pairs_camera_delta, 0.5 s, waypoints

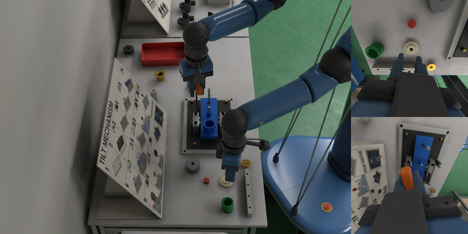R 67 -84 1601, 4 68 74, 96 -22 15, 21. L 167 168 1505, 3 68 74, 22 -72 65, 30. Base. Camera 1286, -4 -67 -74

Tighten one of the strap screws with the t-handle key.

R: position x=-1 y=+0 z=+0 rotation rx=-2.6 ry=-43.6 rz=-47.7 grip=-11 | L: position x=+0 y=+0 z=+0 | base forward=+0 left=+0 turn_left=+0.0
